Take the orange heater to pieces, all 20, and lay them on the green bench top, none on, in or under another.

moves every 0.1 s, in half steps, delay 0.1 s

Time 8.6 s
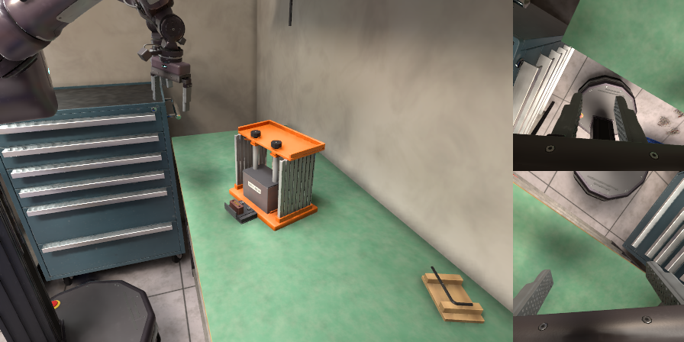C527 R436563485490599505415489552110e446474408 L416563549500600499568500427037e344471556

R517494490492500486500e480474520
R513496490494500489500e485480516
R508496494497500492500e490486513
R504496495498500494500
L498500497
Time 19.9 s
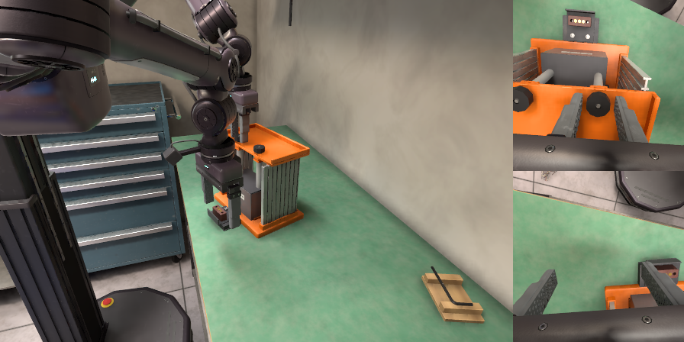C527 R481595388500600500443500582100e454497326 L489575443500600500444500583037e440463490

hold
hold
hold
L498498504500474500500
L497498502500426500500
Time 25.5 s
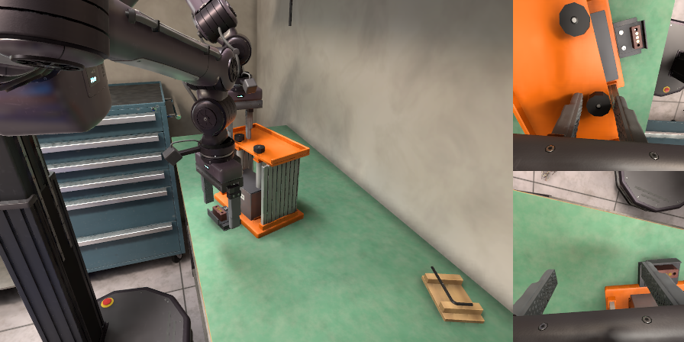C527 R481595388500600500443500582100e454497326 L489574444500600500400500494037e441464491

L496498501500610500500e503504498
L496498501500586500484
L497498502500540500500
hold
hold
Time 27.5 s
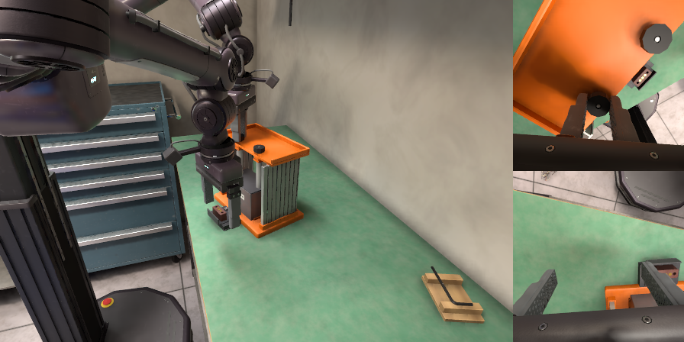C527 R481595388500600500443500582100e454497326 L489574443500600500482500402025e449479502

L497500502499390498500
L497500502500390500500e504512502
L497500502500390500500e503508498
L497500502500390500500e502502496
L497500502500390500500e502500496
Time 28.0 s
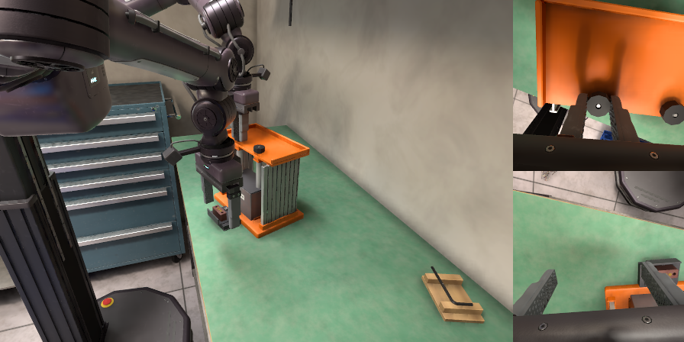C527 R481595388500600500443500582100e454497326 L489574444500600500576500435025e450482504

L497500502500392500500e501500494
L497500502500390500500e502504496
L497500502500390500500e502504496
L497500502500390500500e501500494
L497500502500390500500e502502496
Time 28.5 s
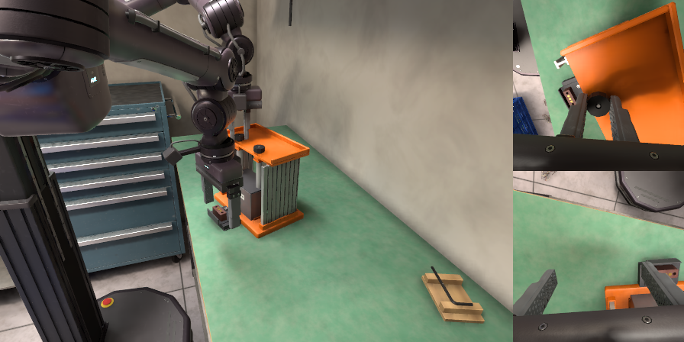C527 R481595388500600500443500582100e454497326 L489574444500600500594500533025e450482504

L497500502500390500500e504504495
L497500502500390500500e505506496
L497500502500398500512
L497500502500436500500
hold
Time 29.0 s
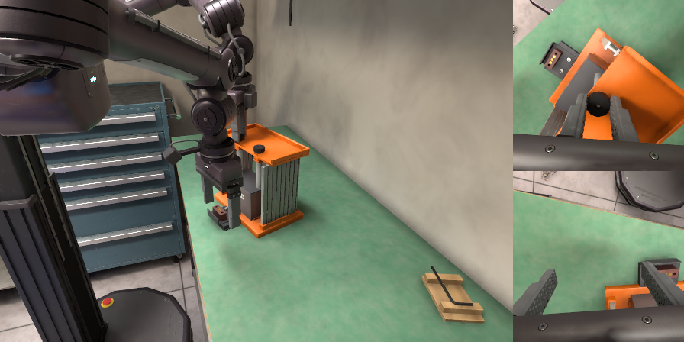C527 R481595388500600500443500582100e454497326 L489574444500600500533500594025e451484505

hold
hold
hold
L497498500500508500500
L497498500500546500500e496486488
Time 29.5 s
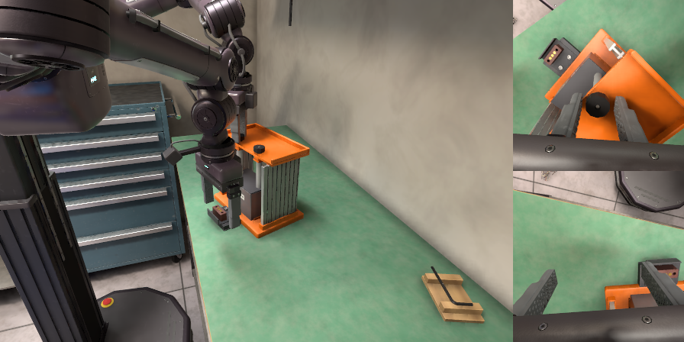C527 R481595388500600500443500582100e454497326 L489574444500600500534500594037e451484504

L498498501500588500500
L497498502500606500500
L497498502500608500500e491472484
L497498502500610500500
L498498501499610498500
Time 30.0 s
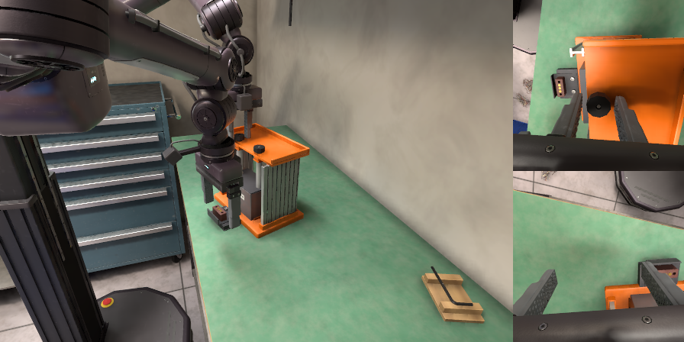C527 R481595388500600500443500582100e454497326 L489574444500600501596500527037e448477501

L498500501499610498500e489474481
L497498502500610500500
L497498502500610500500
L497498500500610500500e485474476
L497498502500610500500
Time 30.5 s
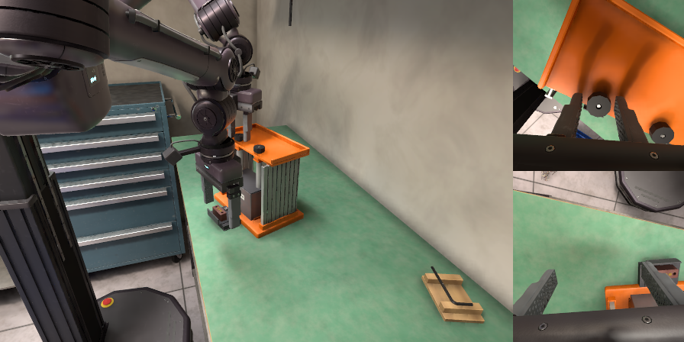C527 R481595388500600500443500582100e454497326 L489574443500600500571500430037e444469496

L497498502500608500500
L498498501500608500500e485478474
L498498501499610498500e490486480
L497498502498610501500e498498494
L497500502498610501500e503502498
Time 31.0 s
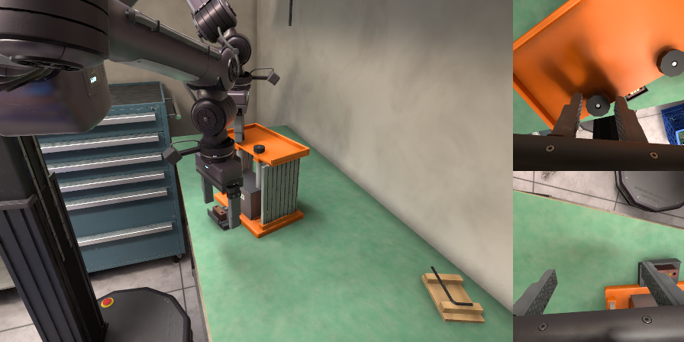C527 R481595388500600500443500582100e454497326 L489574443500600500475500403037e441464491

L498500501500610500500e502502496
L497498502499608498500e503504498
L496498501499608498500e503504500
L498498501500610500500e502502496
L498498501500610500500e502502493
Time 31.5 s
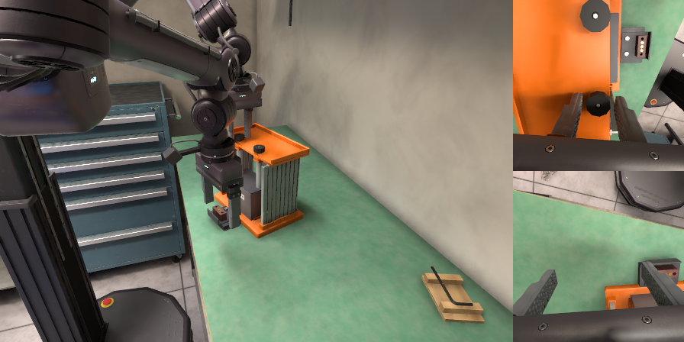C527 R481595388500600500443500582100e454497326 L489574444500600500404500473037e441464491

L498498501500610500500e503504498
L497500502500610500500e504504499
L497500502500602500484e501500494
L497498502500564500500
L497498502500522500500
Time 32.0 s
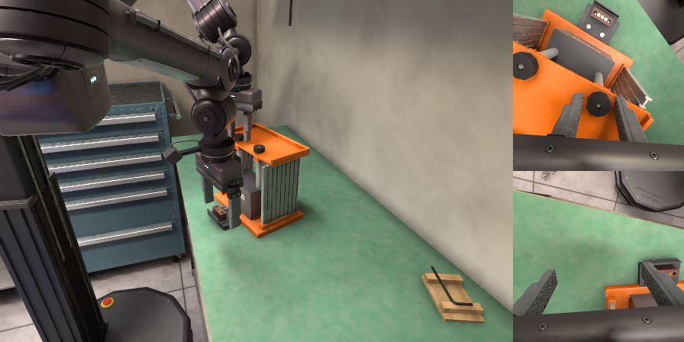C527 R481595388500600500443500582100e454497326 L489574444500600500419500558037e440463490

hold
hold
hold
L497500502500492500500
L497500502500454500500
L497500502500412500500
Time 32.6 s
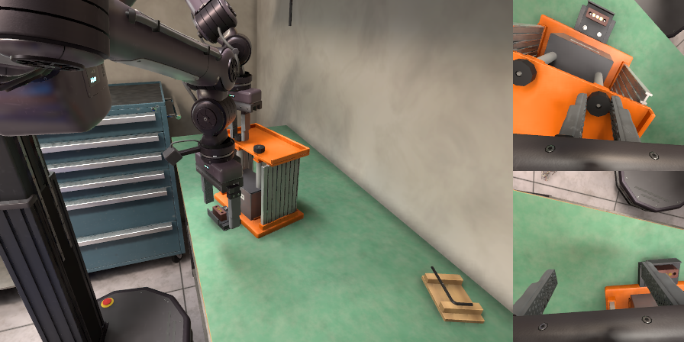C527 R481595388500600500443500582100e454497326 L489574444500600500416500554027e441464491

L497500502500394500500
L497500502500390500500
L497500502500390500500
L497500502499390498500
L497500502499390498500
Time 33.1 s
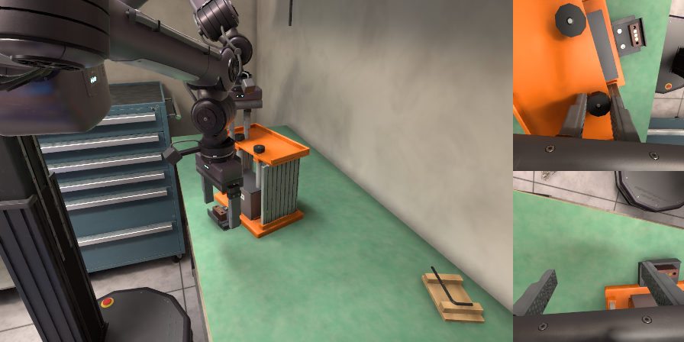C527 R481595388500600500443500582100e454497326 L489574444500600500410500457027e446472498

L497500502500390500500
L497500502500390500500e514528509
L497500502500390500500
L497500502500390500500
L497500502500390500500
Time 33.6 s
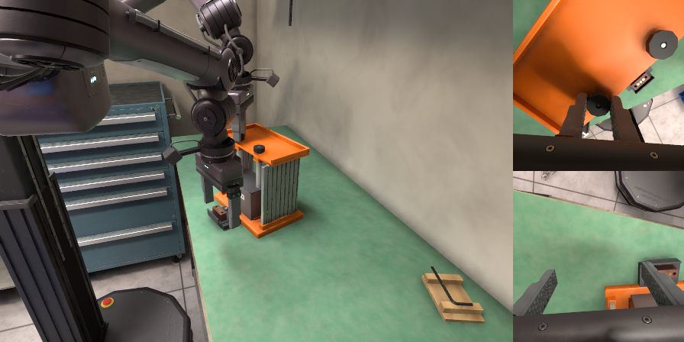C527 R481595388500600500443500582100e454497326 L489574443500600500492500400027e449479503

L497500502500390500500e508522504
L497500502500390500500e503506498
L497500502500390500500e501498494
L497500502500390500500e502500496
L497500502500390500500e501498494
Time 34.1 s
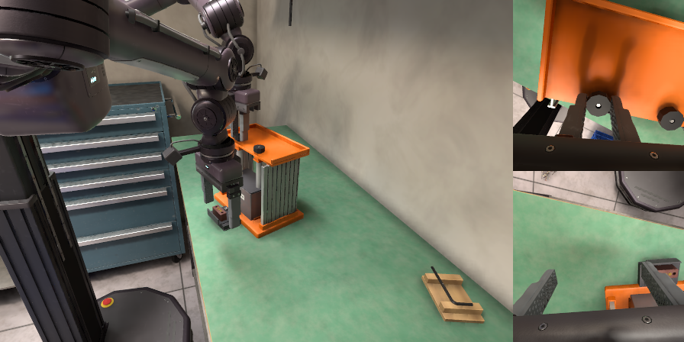C527 R481595388500600500443500582100e454497326 L489574443500600500582500443027e450482503

L497500502500390500500e502504496
L497500502500390500500e502504496
L497500502500390500500e502504496
L497500502500390500500e500500497
L497500502500390500500e503504498
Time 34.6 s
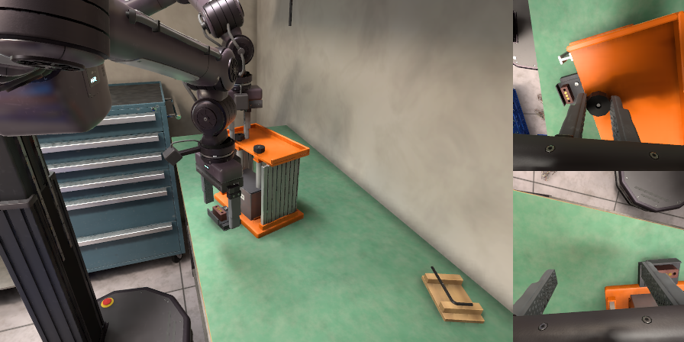C527 R481595388500600500443500582100e454497326 L489574443500600500590500543027e450481503

L497500502500390500500e502502496
L497500502500398500510
L497500502500438500500
L497500502500478500500
hold
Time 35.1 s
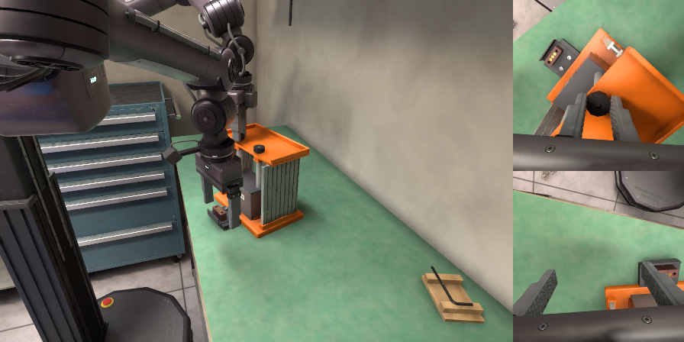C527 R481595388500600500443500582100e454497326 L489574443500600500532500595027e451483504

hold
hold
hold
hold
L497498502500546500500
L497498502500594500500e492476486
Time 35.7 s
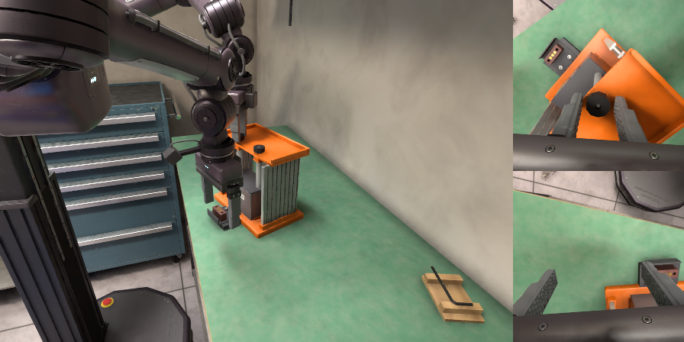C527 R481595388500600500443500582100e454497326 L489574444500600500544500590037e450483504

L496498501500608500500
L498498501500608500500e490472483
L498498501500610500500
L497498502500610500500
L497498502500610500500e487472482
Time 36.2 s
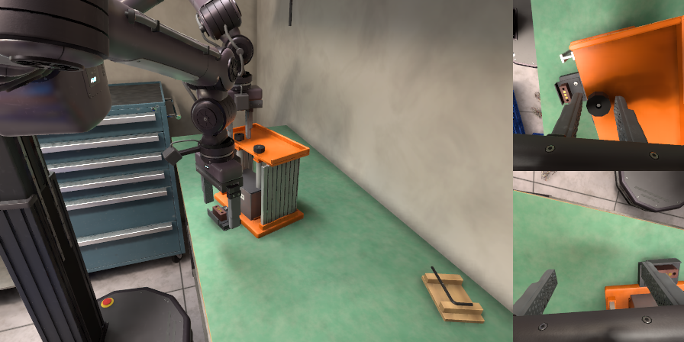C527 R481595388500600500443500582100e454497326 L489574443500600501600500507037e447475500

L497500502500610500500
L498498501500610500500e486474478
L498498501500610500500
L497498502498610501500e484474475
L497498502497610500500
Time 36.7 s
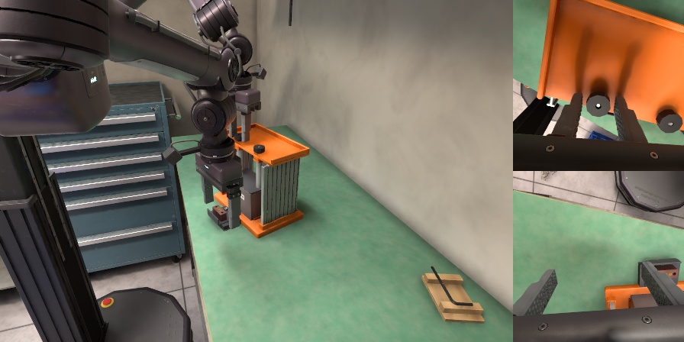C527 R481595388500600500443500582100e454497326 L489574444499600500555501417037e443467494

L497498502499608498500
L497498502500608500500e495490484
L498500501500610500500e502502493
L498500501499610498500e504506499
L497500502500610500500e502502499
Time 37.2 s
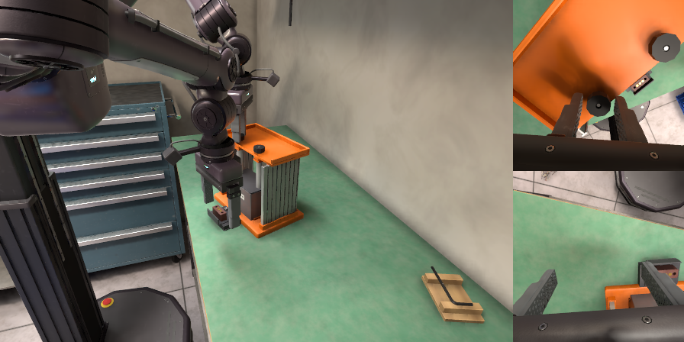C527 R481595388500600500443500582100e454497326 L489574444500600500456500410037e441464491

L497498502500610500500e502500496
L498498501500610500500e503504498
L498498501500610500500e502504499
L498498501498608501500e500502497
L497498502500608500500e502500496
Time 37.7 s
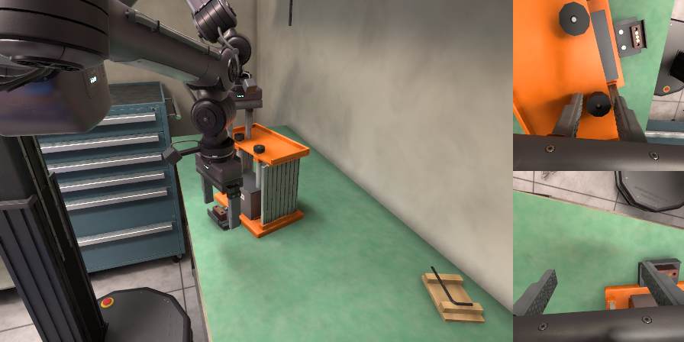C527 R481595388500600500443500582100e454497326 L489574444500600500400500493037e440463491

L497498502500610500500e503504498
L496500501500602500484e503504498
L497500502500564500500
hold
hold
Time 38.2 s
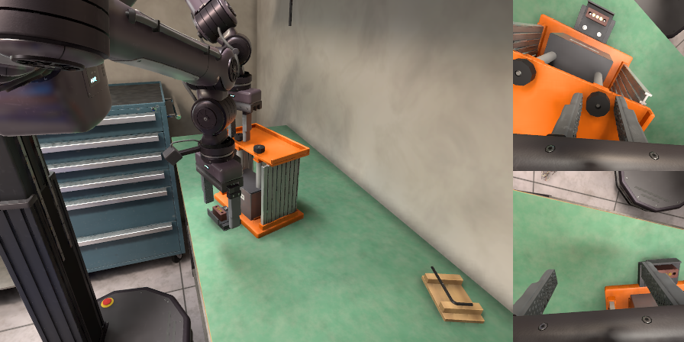C527 R481595388500600500443500582100e454497326 L489574444500600500420500560030e440463490

L498498501
hold
L497498502500492500500
L497498502500454500500
L497498502500412500500
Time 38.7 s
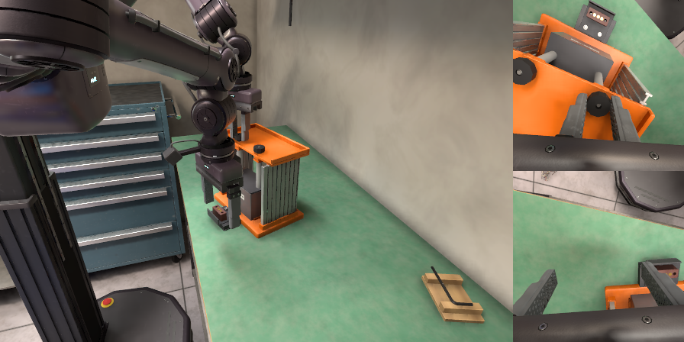C527 R481595388500600500443500582100e454497326 L489574444500600500412500547026e441464491

L497498502500394500500
L497498502500390500500
L497498502499390498500
L497498502499390498500
L497498502500390500500
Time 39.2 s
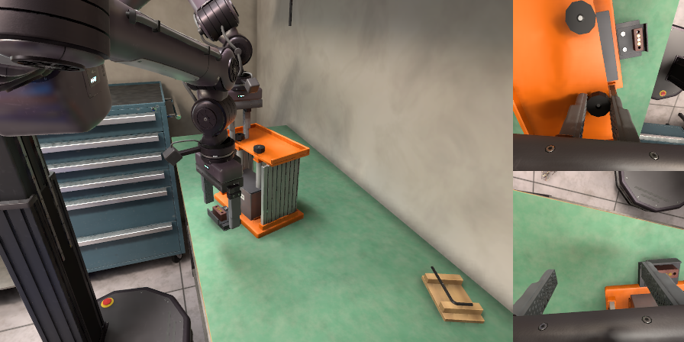C527 R481595388500600500443500582100e454497326 L489574444500600500415500448026e446472499

L497498502500390500500
L497498502500390500500
L497498502500390500500e513526508
L497498502500390500500
L497498502500390500500
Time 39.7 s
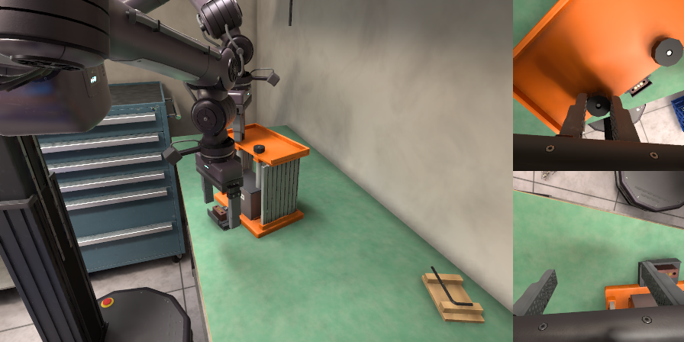C527 R481595388500600500443500582100e454497326 L489574443500600500503500400026e449480503

L497498502500392500500e506514501
L497498502500390500500e502504496
L497498502500390500500e502502496
L497498502500390500500e502504496
L497498502500390500500e501498494
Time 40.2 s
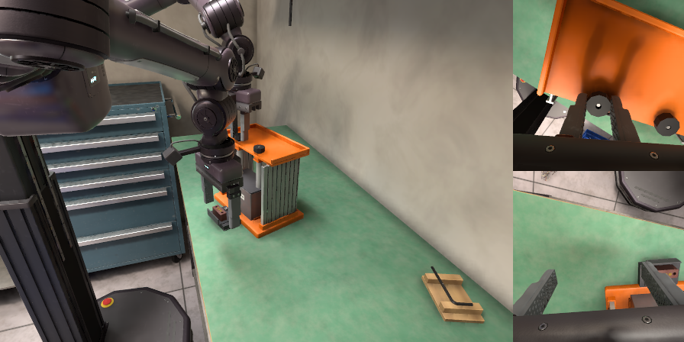C527 R481595388500600500443500582100e454497326 L489574443500600500588500452026e450482504

L497498502500390500500e501500494
L497498502500390500500e502500493
L497498502500390500500e504504495
L497498502500390500500e502502493
L497498502500390500500e501500494
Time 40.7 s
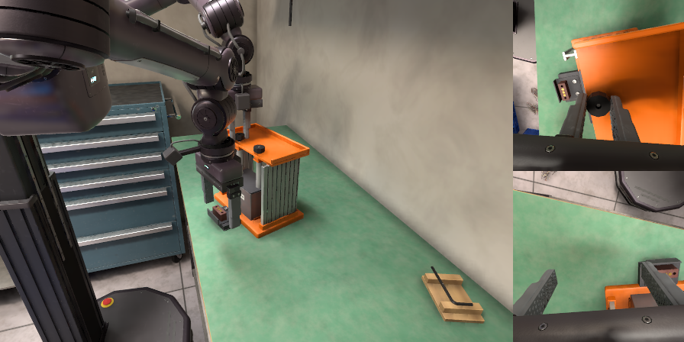C527 R481595388500600500443500582100e454497326 L489574443500600500585500552026e450481504

L497498502500392500500e502504496
L497498502500398500511
L497498502500436500500
L497498502500478500500
hold
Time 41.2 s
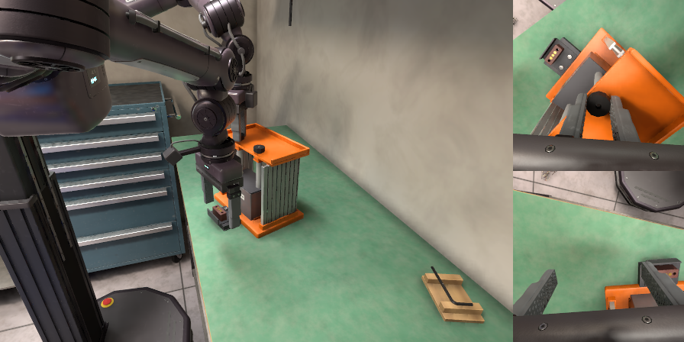C527 R481595388500600500443500582100e454497326 L489574444500600500531500595038e451484505

L496500501500508500500
L496500501500550500500e498486487
L497498502500592500500
L497498502500610500500
L497498502500614500500e490472480
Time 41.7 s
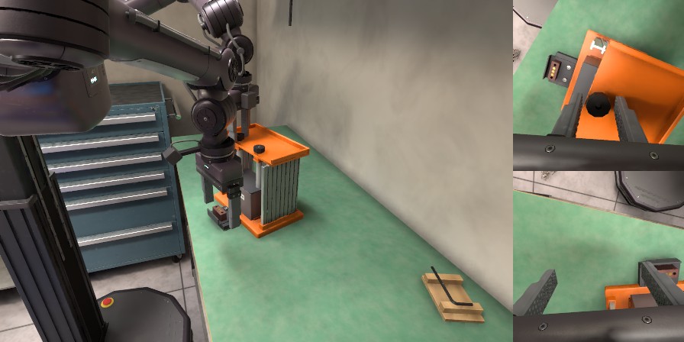C527 R481595388500600500443500582100e454497326 L489574444500600500578500563037e449480503

L498498501500614500500
L498498501500614500500
L497498502500614500500e486470478
L497498502500614500500
L497498502500614500500
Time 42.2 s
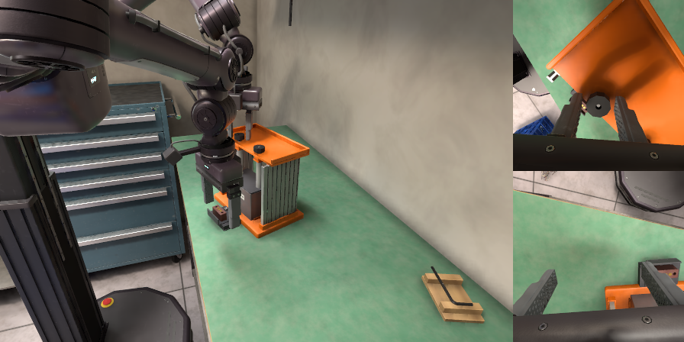C527 R481595388500600500443500582100e454497326 L489574444500600501592501460037e445471497

L497500502499614498500e485474476
L498500501499614498500
L498498501500612500500
L497498502500612500500
L497498502500614500500e494492489
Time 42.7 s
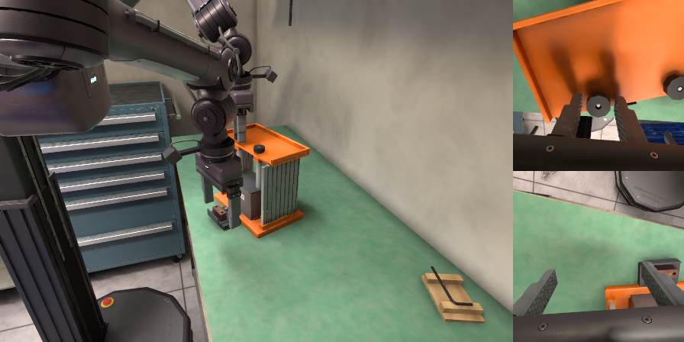C527 R481595388500600500443500582100e454497326 L489574444500600500507500400037e441464491

L497498502500614500500e502502496
L498498501498614501500e504504499
L498498501498614501500e504504499
L497500502499614498500e503504500
L496500501499614498500e499502496
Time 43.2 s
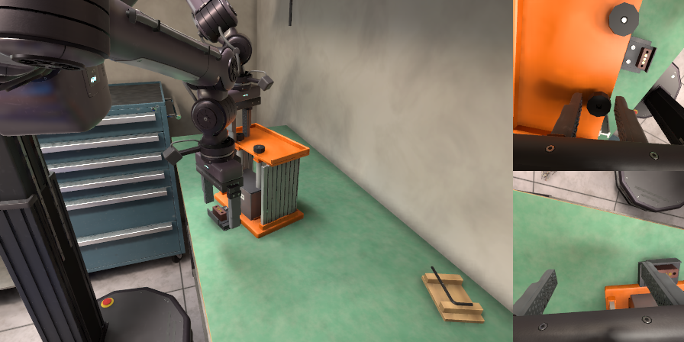C527 R481595388500600500443500582100e454497326 L489574444500600500415500447037e441464491

L497498502500614500500e501502494
L498498501500614500500e505504496
L498498501500614500500e505504496
L497498502500614500500e503504498
L497498502500614500500e501500494
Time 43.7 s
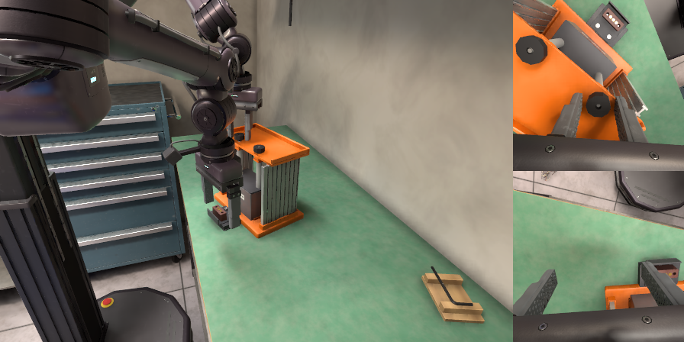C527 R481595388500600500443500582100e454497326 L489574444500600500414500551037e440463491

L497498502500614500500
L497500502500606500484
L496500501500566500500
L498498501
hold
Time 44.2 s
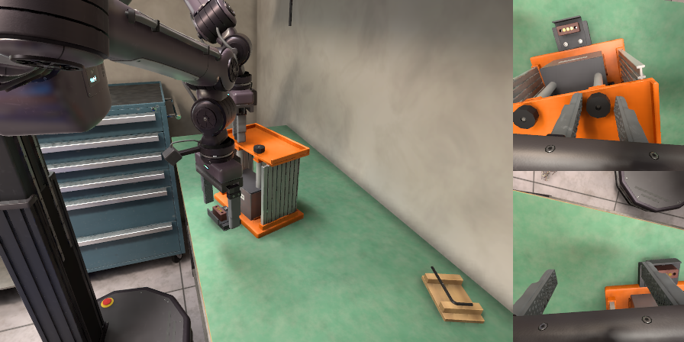C527 R481595388500600500443500582100e454497326 L489574443500600500470500595028e438461487

hold
hold
L497498502500500500500
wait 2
L497498502500452500500
L498498501500404500500
L497498502500388500500
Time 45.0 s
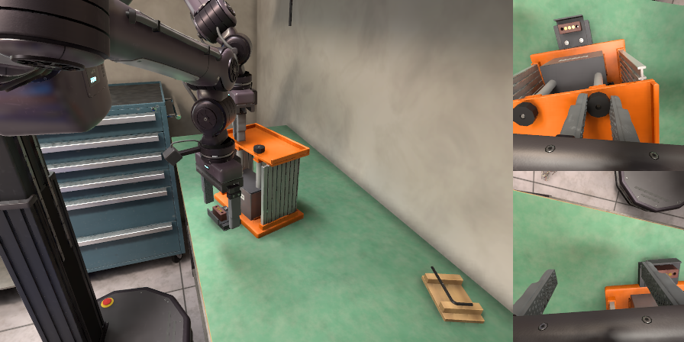C527 R481595388500600500443500582100e454497326 L489574443500600500447500585025e440463490

L497498502500386500500
L497498502500386500500
L497498502500386500500
L497498502500386500500
L497498502500386500500
